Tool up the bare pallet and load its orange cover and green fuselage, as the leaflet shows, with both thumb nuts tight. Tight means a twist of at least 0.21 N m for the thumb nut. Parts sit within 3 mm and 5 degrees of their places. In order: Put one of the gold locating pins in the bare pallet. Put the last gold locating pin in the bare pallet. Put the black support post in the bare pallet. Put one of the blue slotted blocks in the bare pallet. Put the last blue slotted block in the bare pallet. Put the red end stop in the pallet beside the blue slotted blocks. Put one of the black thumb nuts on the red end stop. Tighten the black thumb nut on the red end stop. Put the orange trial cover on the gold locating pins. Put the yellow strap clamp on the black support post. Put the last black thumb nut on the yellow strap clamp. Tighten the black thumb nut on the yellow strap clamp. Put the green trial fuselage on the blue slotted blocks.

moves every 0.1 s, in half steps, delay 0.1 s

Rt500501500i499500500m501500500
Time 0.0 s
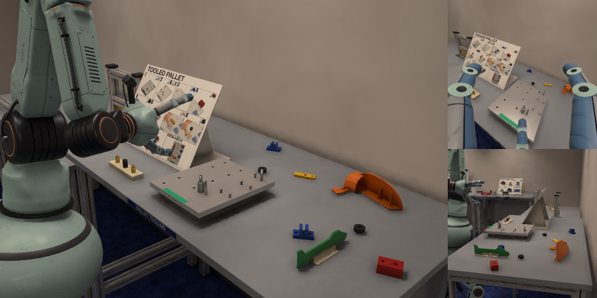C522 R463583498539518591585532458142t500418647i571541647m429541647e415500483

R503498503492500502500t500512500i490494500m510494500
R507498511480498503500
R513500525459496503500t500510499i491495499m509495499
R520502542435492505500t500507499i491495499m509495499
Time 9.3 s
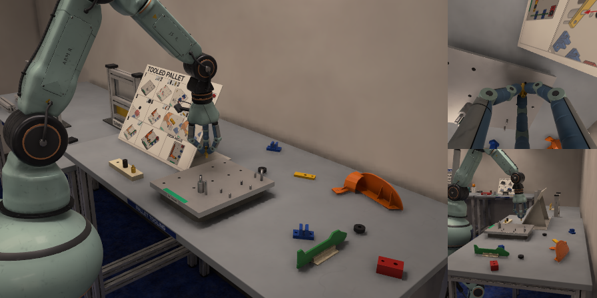C522 R488629558502600503590497544008t500490646i511506646m488506646e429511522

R513522494493506504500
R504512499
hold
Rm520489487
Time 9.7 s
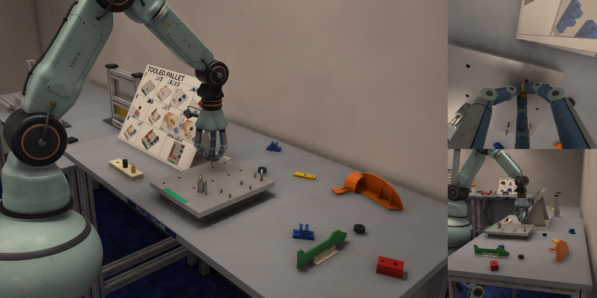C522 R490632557500600500591500542008t500490646i511506646m488506646e433514523

hold
hold
R499500502
R501502504
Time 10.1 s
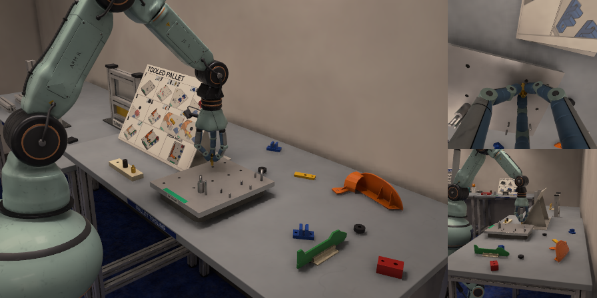C522 R490632557500600500591500542008t500490646i511506646m489506646e433514523

R502504506
R502506508
R500506508501500498500
R500506506
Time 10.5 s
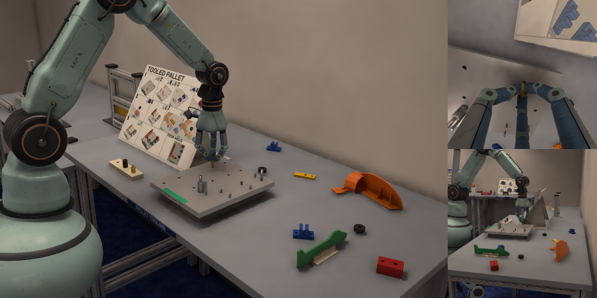C522 R490633559501600500591499542008t500490646i511506646m489506646e433514524

R501508502
R502510499
R500512500
R500514500
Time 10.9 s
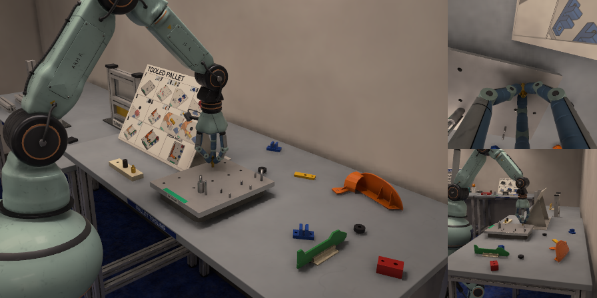C522 R490636559501600500591499542008t500490646i511506646m489506646e434515525

R500514500
R500512500
hold
R500502500
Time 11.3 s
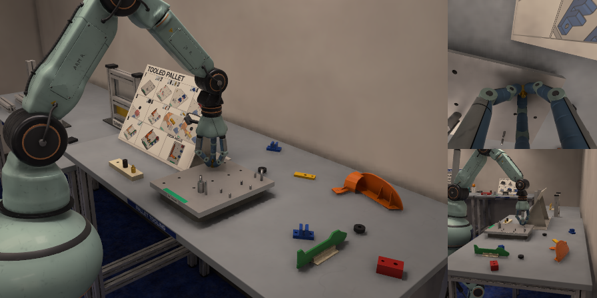C522 R490638559501600500591499542008t500490646i511506646m489506646e435516526

hold
hold
Rt500514492i480491487m520490487
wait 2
Rt500507496i490495494m511494494
Rt500500501i500499500m500499500
Rt500498500i502501500m498501500
Rt500496500i503502500m497502500
Rt500488499i509505500m491505500
Rt500487500i510506500m490507500
Rt500491500i507504500m494504500
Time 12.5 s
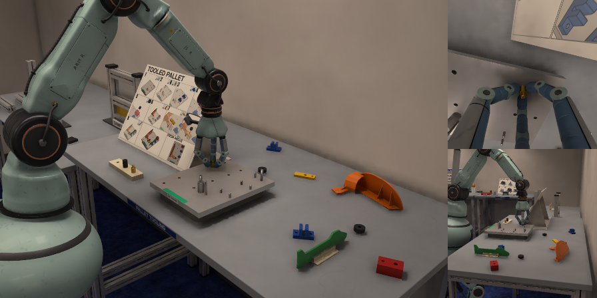C522 R490638559501600500591499542023t500481646i517510646m482510646e435516526

hold
hold
hold
R500492500
R498484501500498500500
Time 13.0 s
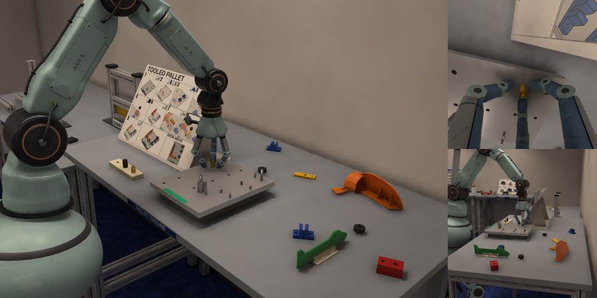C522 R490637559501600500591499542034t500475646i522513646m478513646e435516526

R486468502503492495500
R468456503506482490500
R436450503510464485500
R412456505514446482500
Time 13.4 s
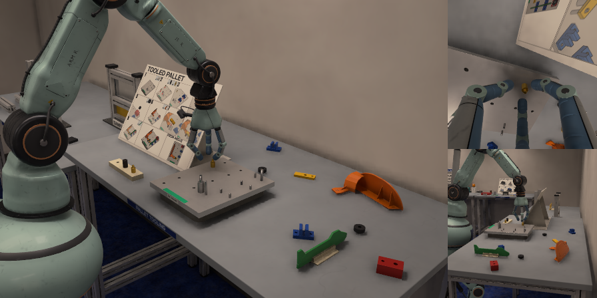C522 R483629560508600506583490555034t500475646i522513646m478513646e424509520

R394470508510436483500
R383482511504430484500
R383492511494428493500
R383502511486426502500
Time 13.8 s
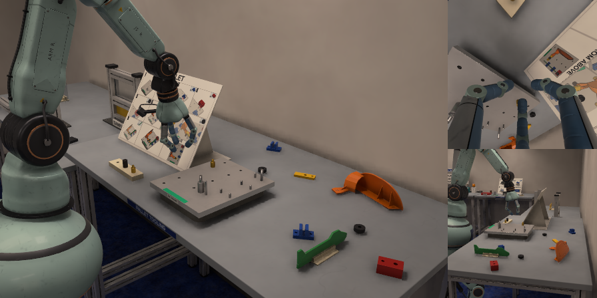C522 R456624562513598514537482591034t500475646i522513646m478513646e407501511

R383514513480428510500
R389526511476432513500
R409536510480442512500
R428542509484454510500
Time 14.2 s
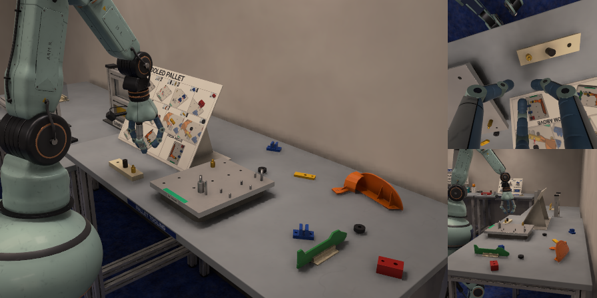C522 R436629564504600504496496600034t500475646i522513646m478513646e404501513

R456536506492472508500
R480526503497488505500
R494514500
hold
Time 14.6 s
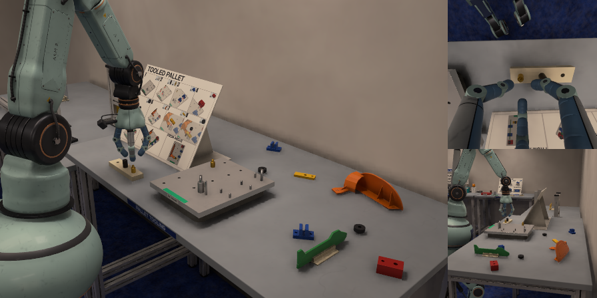C522 R429635565500600500483500599034t500475646i522513646m478513646e406503518

R500500500500500500500
hold
hold
R502506499
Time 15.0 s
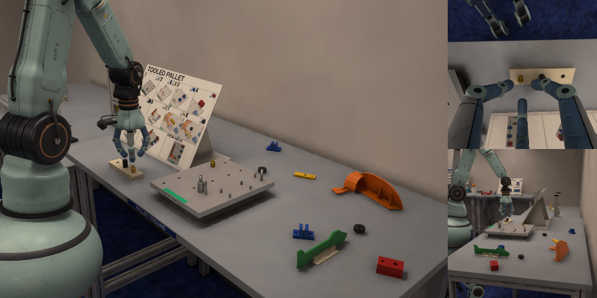C522 R429635564500600500483500599034t500475646i522513646m478513646e406503518

R501514496
R500522494
R500530494
R501534496
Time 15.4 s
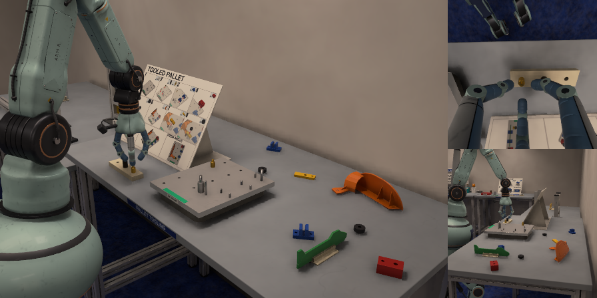C522 R429640563500600500483500599034t500475646i522513646m478513646e408504521

R499532498
R499522498
R500514500
R500506500
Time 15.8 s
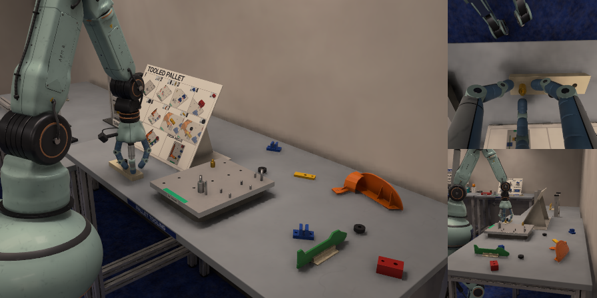C522 R429644563500600500483500599034t500475646i522513646m478513646e410506525

hold
R500500500
hold
hold
Rt500504500i497498500m504498500
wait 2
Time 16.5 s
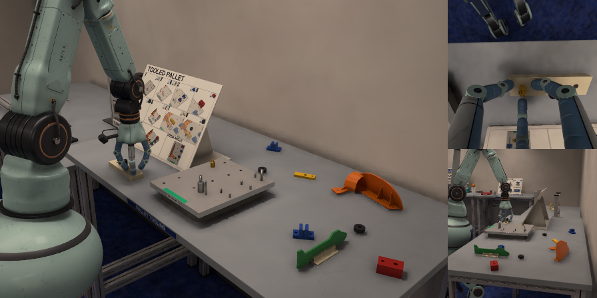C522 R429645563500600500483500599031t500477646i521512646m480512646e410506525

Rt500504500i497498500m504498500
Ri497498500m504498500
Rt500504500i497498500m504498500
Rt500504500i497498500m504497500
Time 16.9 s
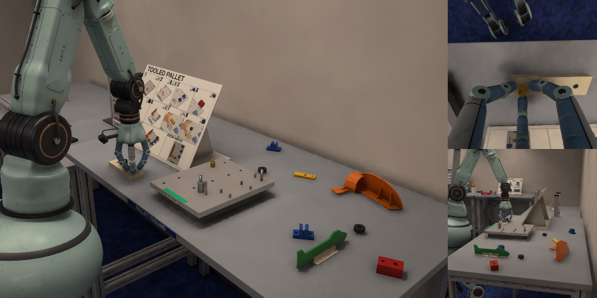C522 R429645563500600500483500599022t500481646i517510646m484509646e410506525

Ri497498500m504497500
Rt500504500i496498500m504497500
Rt500504500m504498500
Ri496498500m504498500
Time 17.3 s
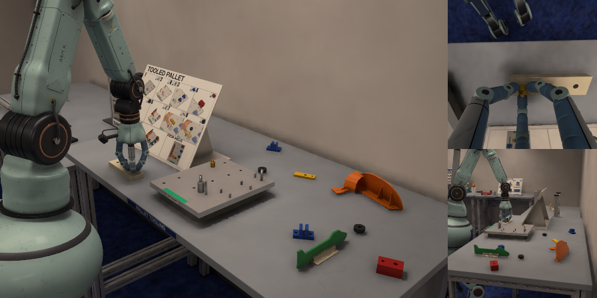C522 R429645563500600500483500599013t500486646i514507646m488507647e410506525

Rt500499500i498500500m500500499
Rt500505497i493496496m508495495
Rt500511494i486492491m515491490
hold
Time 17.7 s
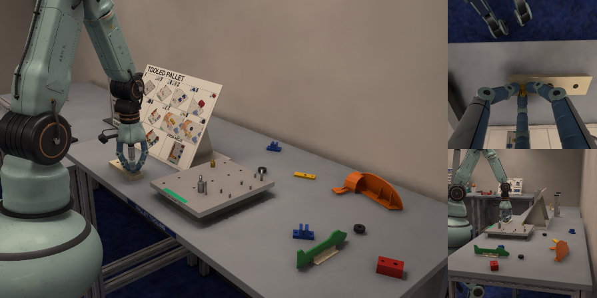C522 R429645563500600500483500599009t500487646i512506646m490506646e410506525

Ri488493493m514492492
R500498500
R500496500
R500490500m513493492
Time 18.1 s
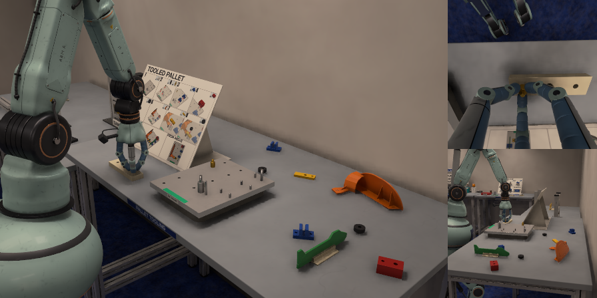C522 R429644563500600500483500599009t500487646i512506646m490505646e410506525

R500484500
R500476500
R500468500
R500464500
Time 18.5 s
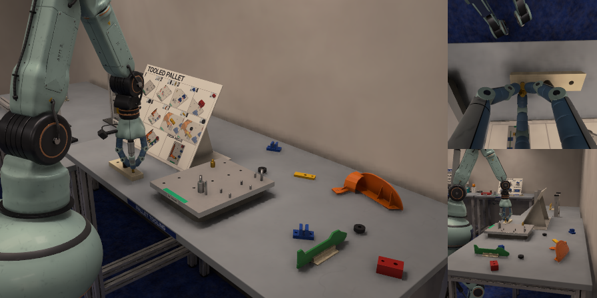C522 R429639563500600500483500599009t500487646i512506646m490505646e408504521

R500468500
R500476500
hold
R500496500
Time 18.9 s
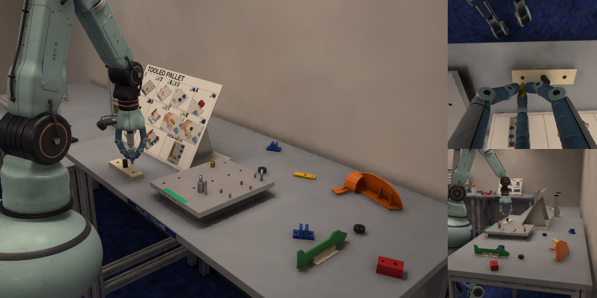C522 R429634563500600500483500599009t500487646i512506646m490505646e406502517

R500500500
hold
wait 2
R509490495500504500500
R522480488502508499500
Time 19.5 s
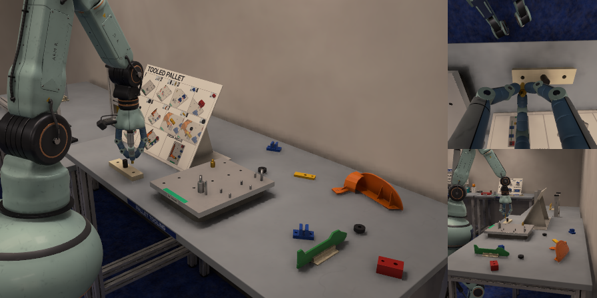C522 R430634563500600500483500599009t500487646i512506646m490505646e406502516

R543470474502516499500
R564466460501526498500
R582470449501534498500t500511495i486493492m513492492
R592478442501538498500t500513494i484492491m515490490
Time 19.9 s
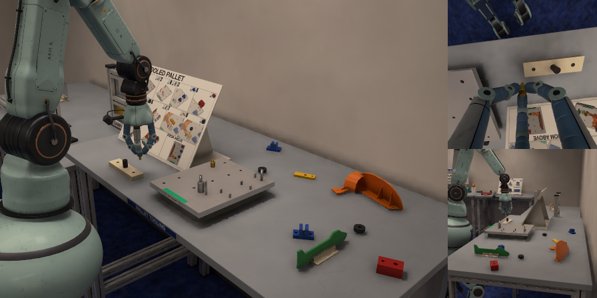C522 R440628556501600502499498600009t500487646i512506645m490505646e404500510

R596494441501540498500t500514493i483491489m517489489
R594508442499538498500t500514492i482490488m518489488
R578522452496530501500t500514492
R555530467495522503500
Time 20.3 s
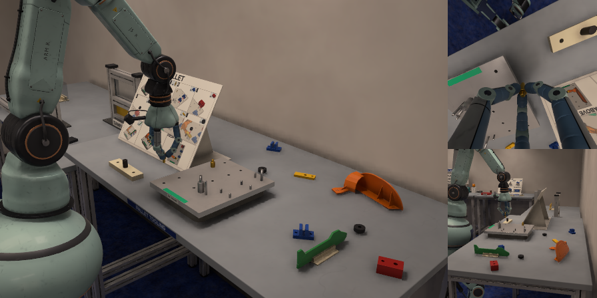C522 R460627544501600502526497596008t500488646i512506645m490505646e411502511

R532528481496514501500
R514520492498506499500t500512494i485492491m516491490
R503510497t500510495i487493493m514492492
Rt500509495i488493493m513492492
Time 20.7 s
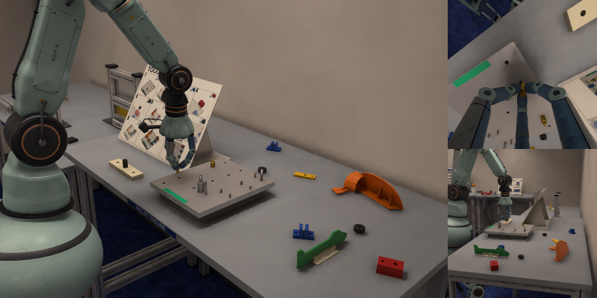C522 R466632540500600500534500594008t500488646i512506645m490505646e417504513

hold
hold
hold
R502502499
R503504497
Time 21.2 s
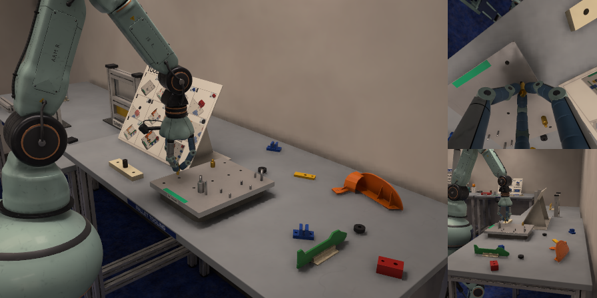C522 R466633540500600500534500594009t500488646i512506646m490505646e417504514

R503506497
R503508497
R503510497
R501510498
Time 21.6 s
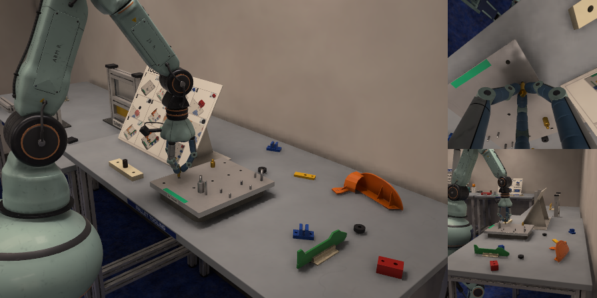C522 R467635539500600500534500594009t500488646i512506646m490505646e418504514

R500512500
R500514500
R500514500
R500512500
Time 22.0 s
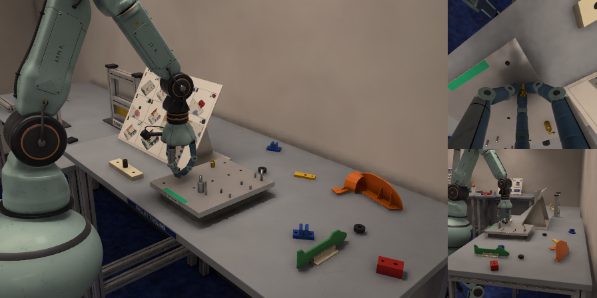C522 R467637539500600500534500594009t500488646i512506646m490505646e420505515

R500508500
hold
Rt500511494i485492491m515491491
Rt500513494i483491490m516490490
Rt500514492i482490488m518489488
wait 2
Rt500507497i490495495m510494495
Rt500500501i500500501m501500500
Rt500498500i502501500m498501500
Rt500496500i503502500m497502500
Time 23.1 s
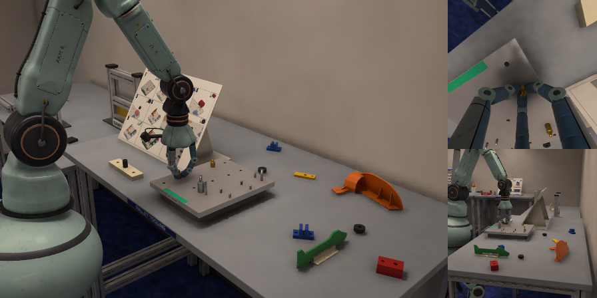C522 R467638539500600500534500594011t500487646i513507646m489506646e421506516

Rt500489500i509505500m489506500
Rt500489500i510506500m488507500
Ri506504500m492505500
Rt500497500
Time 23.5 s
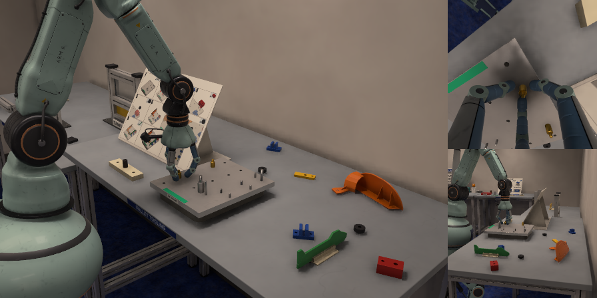C522 R467638539500600500534500594034t500475646i522512646m478513646e421506516

Ri500501501
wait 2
R500494500
R498486501
R489472507501496498500
